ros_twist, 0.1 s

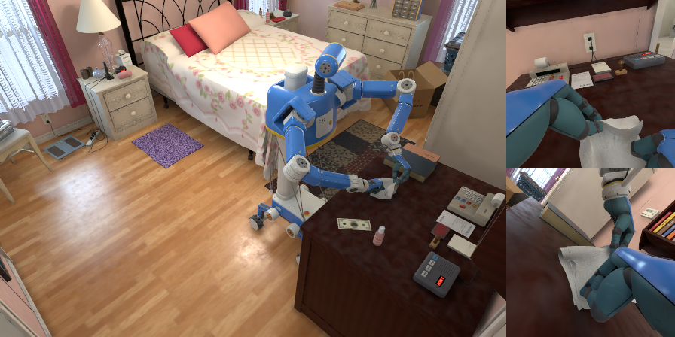R 542 -58 844, 21 38 -90, 43 79 44, 0, tips 21 44 80, 19 39 121, 6 44 75. L 602 10 919, 15 -52 -84, -98 -20 -5, 0, tips 15 -36 125, 22 -49 125, 4 -50 125. Base. Camera 1011 -1387 2121, -55 51 -66, 69 72 -2

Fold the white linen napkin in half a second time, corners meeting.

right_twist: {linear: {x: 0.000, y: 0.000, z: 0.000}, angular: {x: 0.00, y: 0.00, z: 0.00}}
right_gripper: {position: 0.000}
right_thumb: {thumb_x: 0.000, thumb_y: 0.000, thumb_z: 0.000}
right_index: {index_x: 0.000, index_y: 0.000, index_z: 0.000}
right_middle: {middle_x: 0.000, middle_y: 0.000, middle_z: 0.000}
left_twist: {linear: {x: 0.011, y: 0.012, z: -0.026}, angular: {x: 0.23, y: 0.12, z: 0.01}}
left_gripper: {position: 0.000}
left_thumb: {thumb_x: 0.000, thumb_y: 0.000, thumb_z: 0.000}
left_index: {index_x: 0.000, index_y: 0.000, index_z: 0.000}
left_middle: {middle_x: 0.000, middle_y: 0.000, middle_z: 0.000}
cmd_vel: {linear: {x: 0.000, y: 0.000}, angular: {z: 0.00}}
